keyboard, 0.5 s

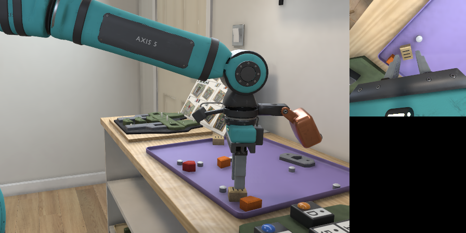R 133 284 715, 0 100 0, 5 0 100, 38. Base. Camera 333, 0 21 98, 100 0 0

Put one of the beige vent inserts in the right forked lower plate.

> d2 f12 s6 q1
